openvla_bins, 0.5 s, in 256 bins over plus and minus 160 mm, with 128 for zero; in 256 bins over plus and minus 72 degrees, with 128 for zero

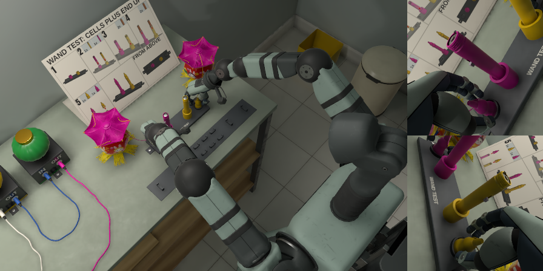R -22 -118 1394, 3 50 87, -99 -11 10, 29, tips 13 18 105, 20 60 106, 6 60 106, -8 34 55. L -158 10 1325, 3 50 87, 53 73 -44, 29, tips 13 -18 105, 20 -60 106, 5 -60 106, -8 -34 55. Base. Camera 2010, -3 -49 -87

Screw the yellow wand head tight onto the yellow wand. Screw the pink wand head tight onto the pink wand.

128 128 129 128 128 128 7 128 135 127 127 123 127 127 123 127 128 128 127 128 128 128 128 128 128 2 128 122 128 127 133 127 128 134 128 128 128 128 128 128 128
